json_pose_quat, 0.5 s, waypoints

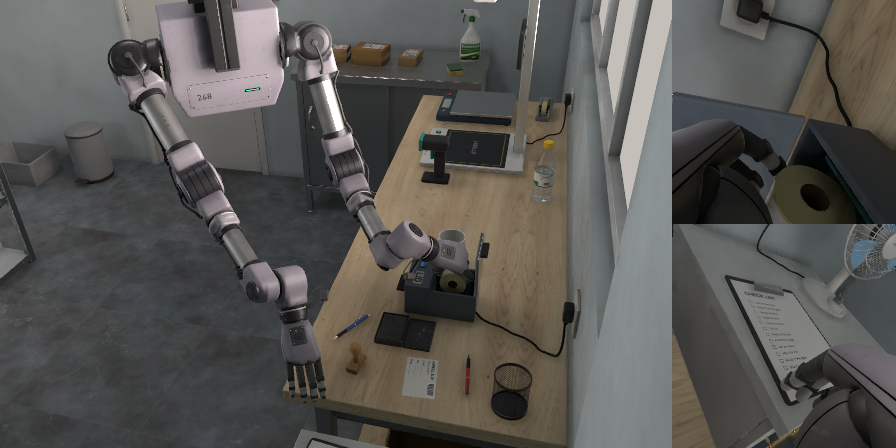R 621 40 983, 0 0 -100, 100 0 0, 96, tips 15 -12 123, 26 105 124, 5 106 125, -16 106 122, -40 102 103. L 416 485 1011, -47 33 -82, -53 -85 -3, 40, tips 15 -9 125, 24 -83 126, 5 -45 62, -12 -43 56, -28 -40 50. Base. Camera 1649 -138 2061, -82 20 -54, 27 96 -5
{"right": {"position": [0.621, 0.040, 0.983], "rotation": [0.000, 0.707, 0.707, 0.000], "gripper": 0.096, "thumb": [0.015, -0.012, 0.123], "index": [0.026, 0.105, 0.124], "middle": [0.005, 0.106, 0.125], "ring": [-0.016, 0.106, 0.122], "little": [-0.040, 0.102, 0.103]}, "left": {"position": [0.416, 0.485, 1.011], "rotation": [0.099, -0.917, 0.260, 0.285], "gripper": 0.040, "thumb": [0.015, -0.009, 0.125], "index": [0.024, -0.083, 0.126], "middle": [0.005, -0.045, 0.062], "ring": [-0.012, -0.043, 0.056], "little": [-0.028, -0.040, 0.050]}, "base": [0.000, 0.000, 0.000]}

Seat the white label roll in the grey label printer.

{"right": {"position": [0.621, 0.040, 0.984]}, "left": {"position": [0.417, 0.486, 0.998], "rotation": [0.099, -0.918, 0.260, 0.284], "gripper": 0.025, "thumb": [0.018, -0.028, 0.123], "index": [0.022, -0.064, 0.123]}}
